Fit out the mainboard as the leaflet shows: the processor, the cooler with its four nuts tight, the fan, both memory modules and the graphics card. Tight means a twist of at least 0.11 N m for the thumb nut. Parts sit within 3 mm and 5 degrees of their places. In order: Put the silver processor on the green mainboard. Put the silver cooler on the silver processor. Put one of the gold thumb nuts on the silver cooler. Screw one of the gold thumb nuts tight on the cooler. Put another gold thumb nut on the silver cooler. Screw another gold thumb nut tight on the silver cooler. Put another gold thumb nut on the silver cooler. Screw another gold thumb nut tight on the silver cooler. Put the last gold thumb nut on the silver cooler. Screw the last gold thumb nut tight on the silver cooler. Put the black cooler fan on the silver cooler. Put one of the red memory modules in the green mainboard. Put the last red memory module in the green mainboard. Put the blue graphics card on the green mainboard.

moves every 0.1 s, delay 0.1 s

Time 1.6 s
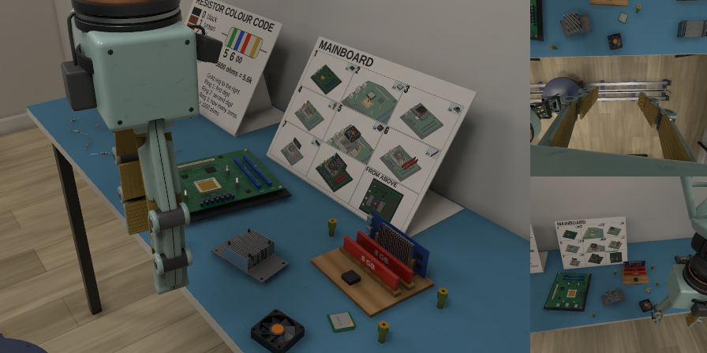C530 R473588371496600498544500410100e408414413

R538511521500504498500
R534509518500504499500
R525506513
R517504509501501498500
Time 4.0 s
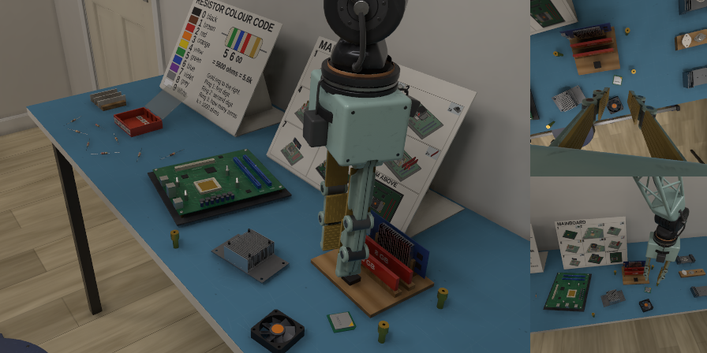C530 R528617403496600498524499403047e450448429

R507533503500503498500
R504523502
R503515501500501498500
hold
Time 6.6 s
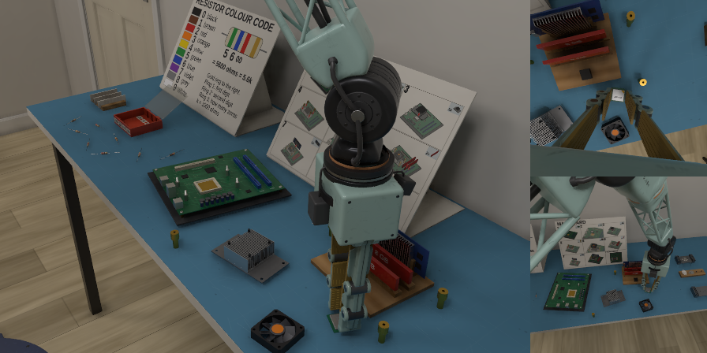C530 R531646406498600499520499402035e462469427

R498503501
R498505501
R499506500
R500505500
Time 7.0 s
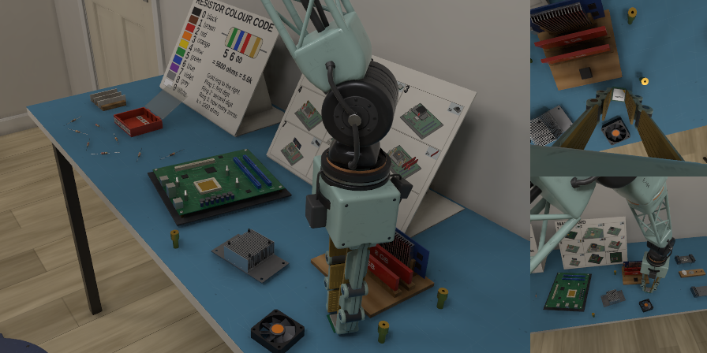C530 R530647406498600499520499402035e462470427

hold
R500502501
R500500500
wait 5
R500500500500500500504
hold
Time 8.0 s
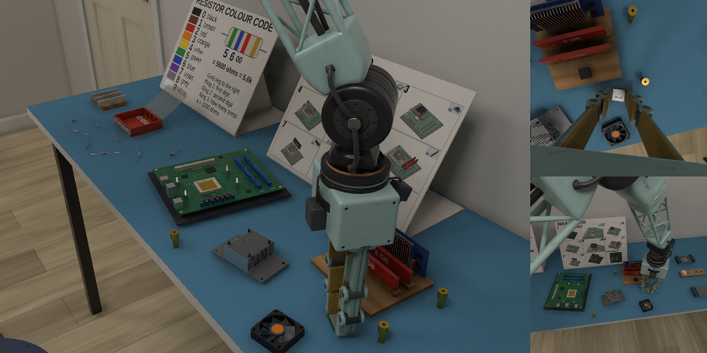C530 R530648406498600499520499402036e463471427

hold
R501500500
hold
hold
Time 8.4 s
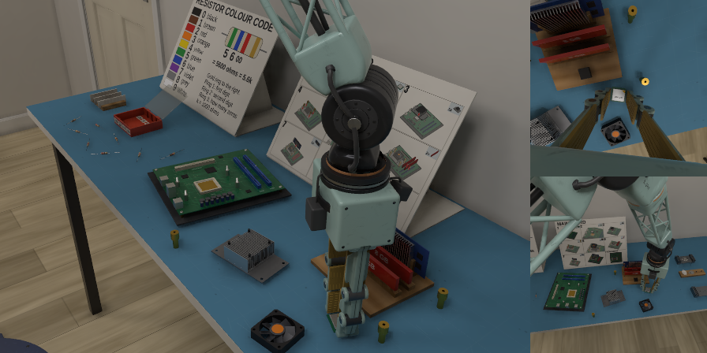C530 R530648406498600499520499402040e463471427

hold
hold
R500500500500500500486
hold
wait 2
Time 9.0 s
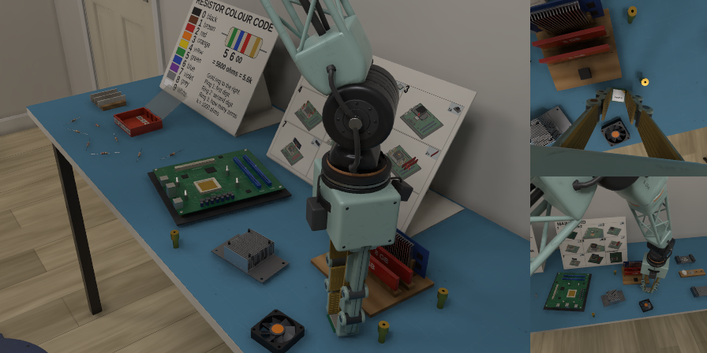C530 R531648406498600499520499402035e463471427

hold
R500501500500500500494
hold
hold
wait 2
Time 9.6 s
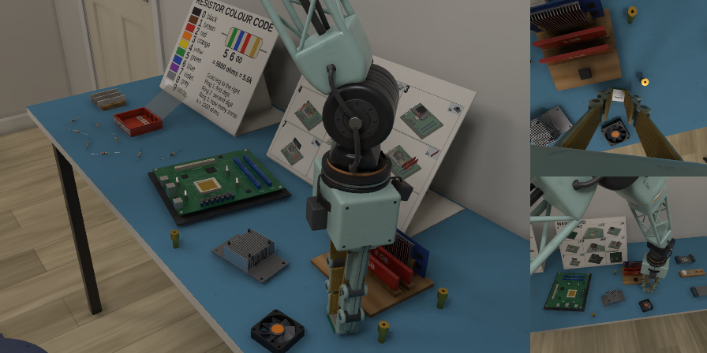C530 R531648406498600499520499402029e463471427

R500497500
R500492500
R499483500
R499477500
R499471500
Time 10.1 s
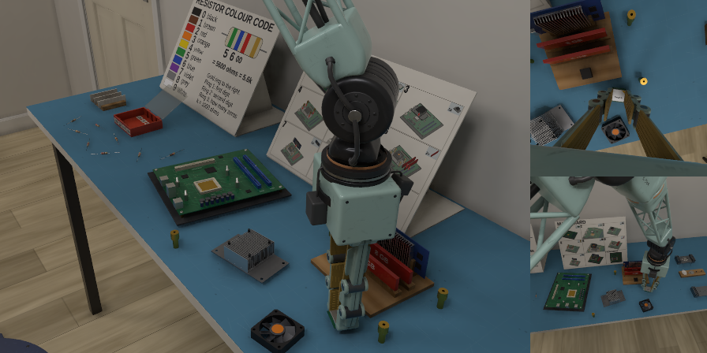C530 R530645406498600498520499402029e461468428

R499468501
R497466503500503501500
R495467507500507501500
R492471513501510501500
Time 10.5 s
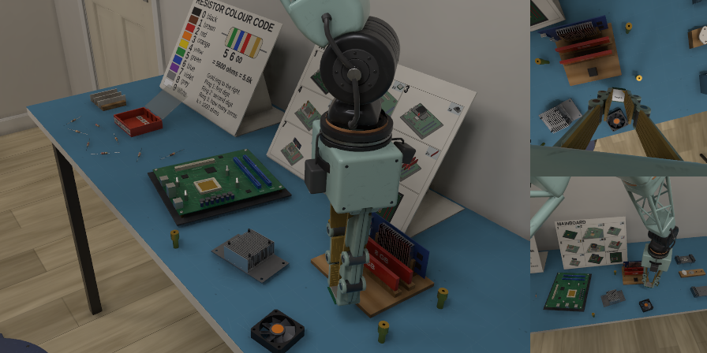C530 R530632406498600498518499402029e456458429

R488475519501512501500
R486482524500512501500
R483490527500512502500
R482496529501512502500
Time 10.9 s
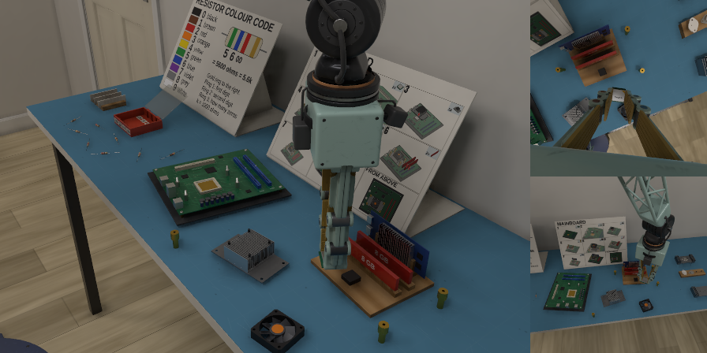C530 R525621414499600499502499400029e451448435

R481497529501512501500
R481498529501512501500
R481500529501512501500
R481500528501513501500
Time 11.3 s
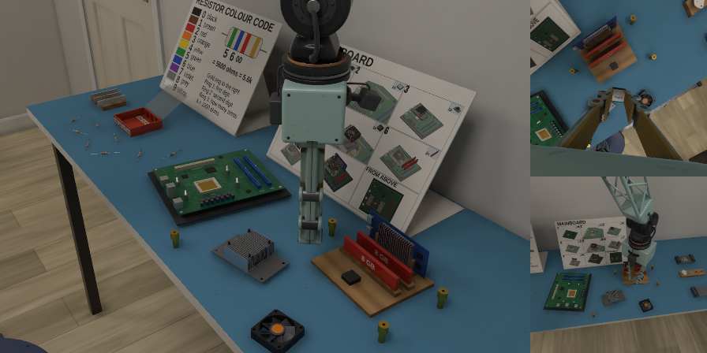C530 R517620426498600499484499401029e448442442

R480498528501512501500
R480500528501512501500
R480501529501512501500
R480501530501512501500
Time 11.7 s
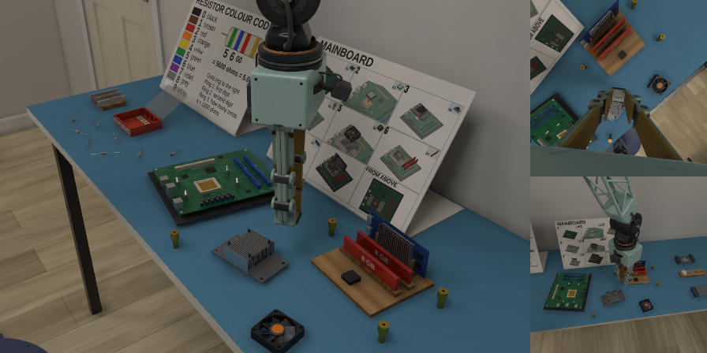C530 R509620438498600500467499406029e446437449

R480500529501512501500
R480500529501512501500
R480500528501512501500
R480499529501512501500
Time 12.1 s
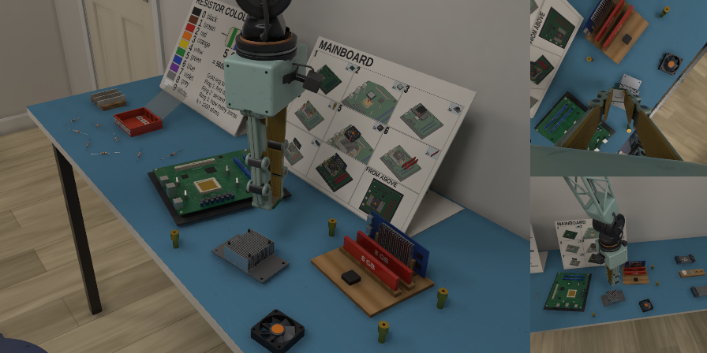C530 R501620450498600500450499413029e444434457

R481500529501512501500
R481501529501512501500
R481501529501512501500
R480501529501512501500
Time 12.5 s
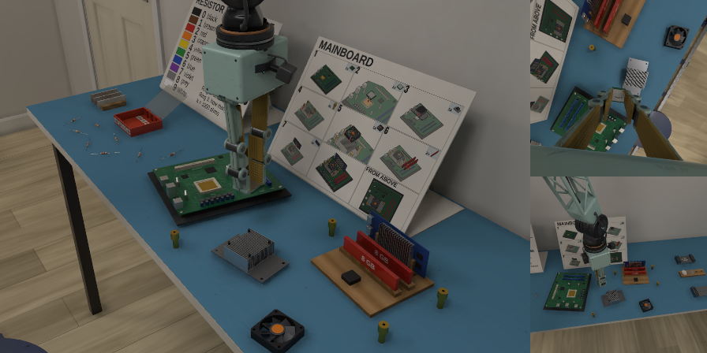C530 R493620463498600501436499424029e442431465

R480501530501513501500
R481502529501513501500
R480501529501512501500
R481500529501512501500
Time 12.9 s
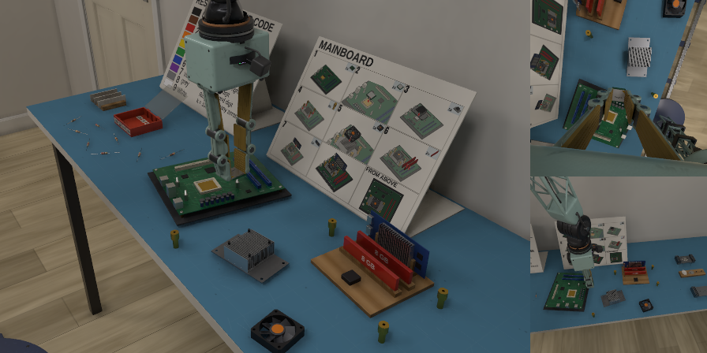C530 R484621475498600501422499437029e440429474

R481499530501512501500
R481499531501512501500
R481500530501511500500
R481502529501507500500
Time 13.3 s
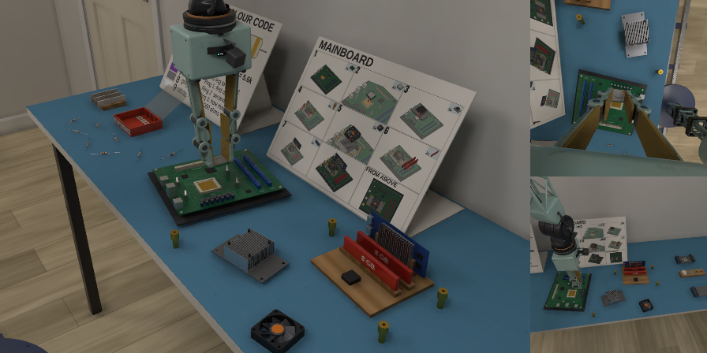C530 R476621488498600501412499452029e437427483

R482506526501503501500
R489513517
R495519508
R499518502
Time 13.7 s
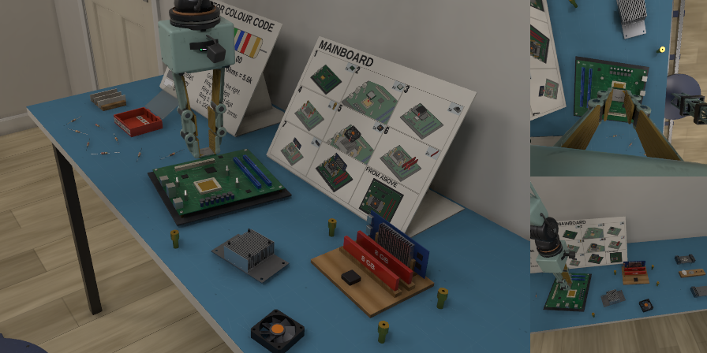C530 R470623498499600501409499458029e436427492

R500513500
hold
hold
hold
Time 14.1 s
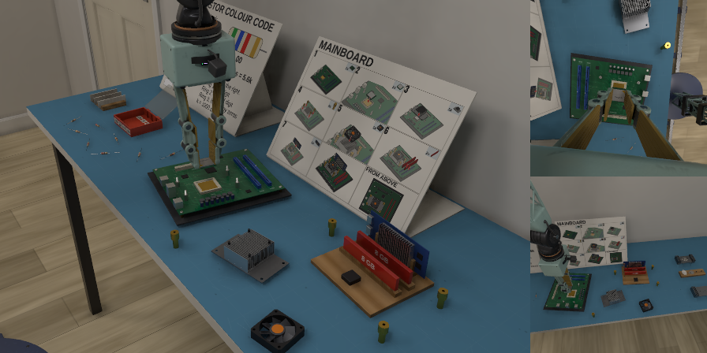C530 R470629499498600502409499458029e441432493

R500502500
R501505500
R502509500
R502512499
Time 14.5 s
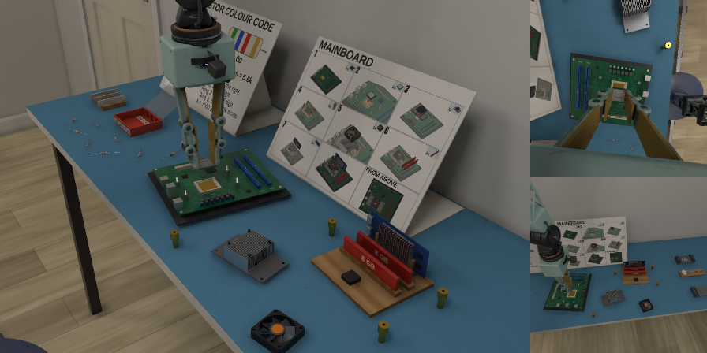C530 R470630499498600502409499458029e441433493

R502514499
R501514499
R500514500
R500513500
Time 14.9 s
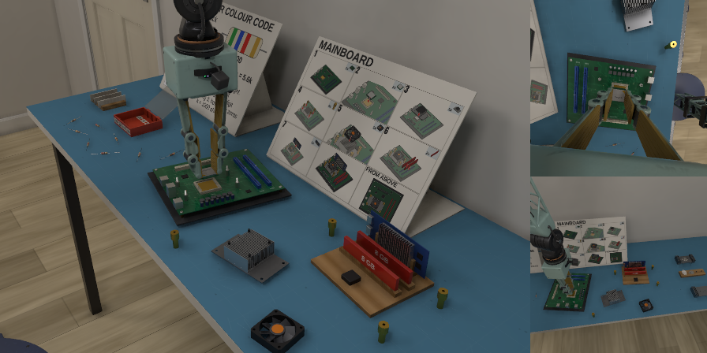C530 R470635498498600502409499458029e445437493

R501509500
R500506500
R500503500
hold
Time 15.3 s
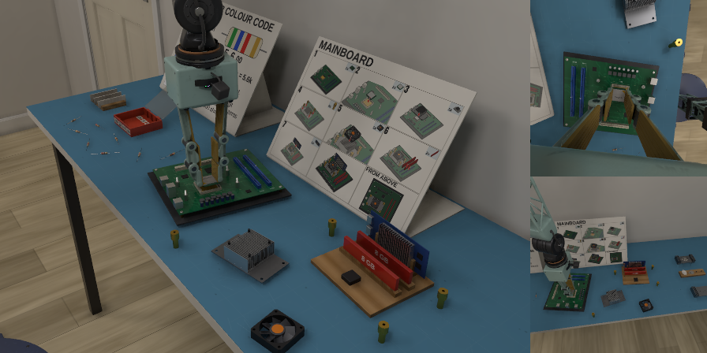C530 R470639498498600502409499458029e448441494

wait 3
R501501500
hold
R500501499
hold
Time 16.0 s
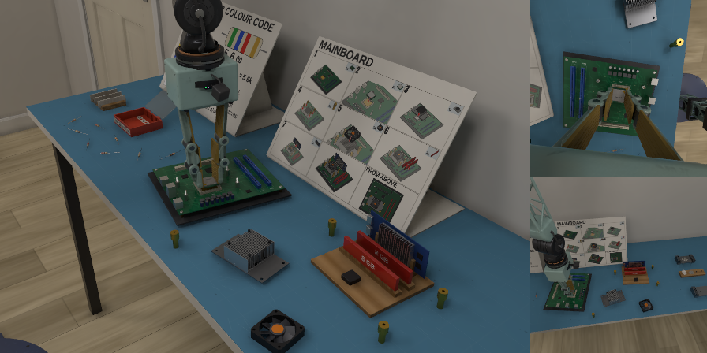C530 R471640498498600502409499458029e449441494

R500501499
R500502499
R500502499
R500502499
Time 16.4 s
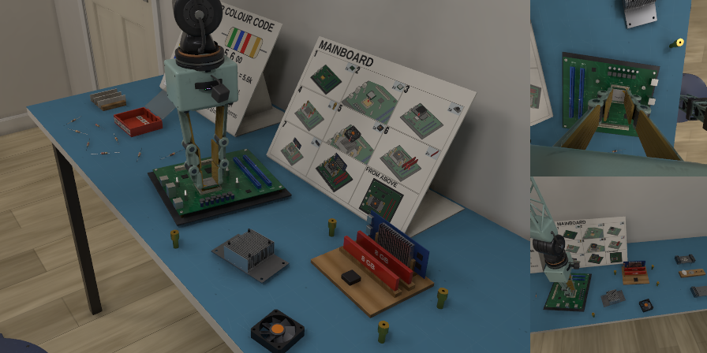C530 R471640498498600502409499458029e449442493

hold
R501502500
R500500500
hold
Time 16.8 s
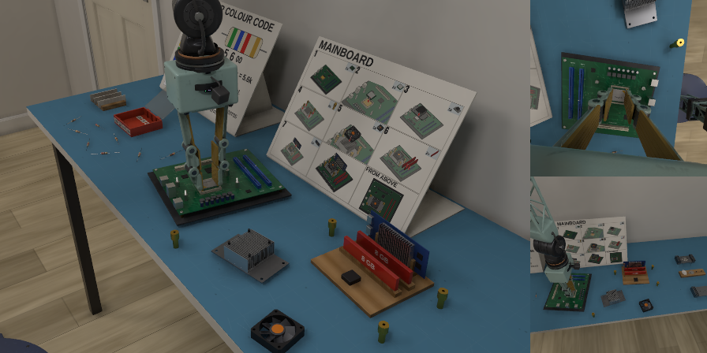C530 R471641498498600502409499458029e449442493

hold
hold
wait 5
R501500501
hold
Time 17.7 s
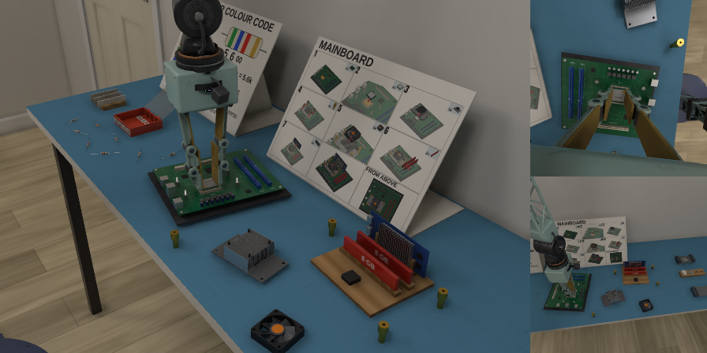C530 R471641498498600502409499458029e449442493

R501501501
hold
hold
R500502501
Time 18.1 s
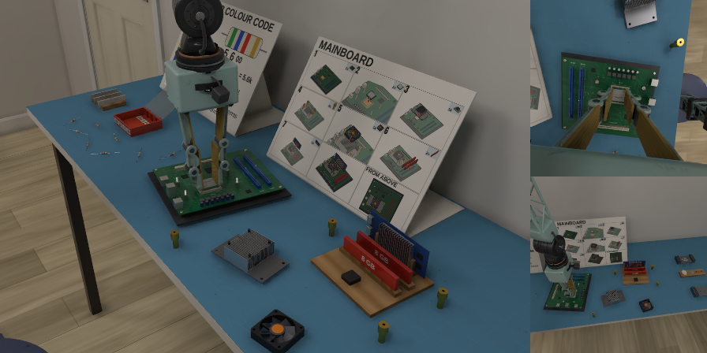C530 R471641498498600502409499458029e449442494

hold
R500500500
hold
hold
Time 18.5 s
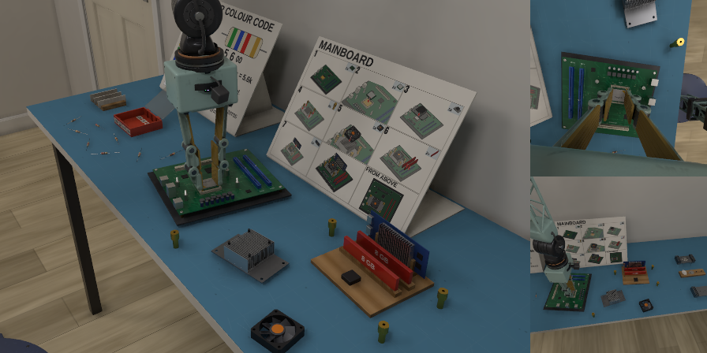C530 R471641498498600502409499458029e449442494

hold
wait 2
R500500501500500500514
R500500501500500500511
hold
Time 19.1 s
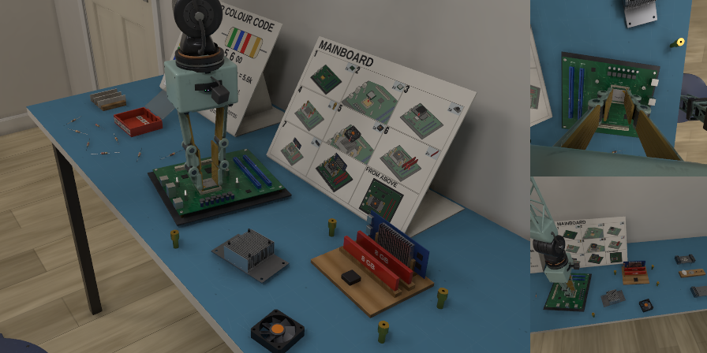C530 R471641498498600502409499458032e449442494

hold
hold
hold
R500497499500500500540
R501492499500500500540
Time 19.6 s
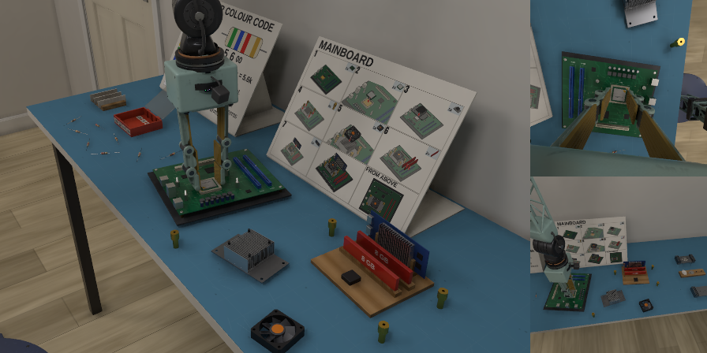C530 R471641498498600502409499458040e449442494

R501484500500501500540
R501477501500500500540
R501472500500499500532
R503469496500497500500
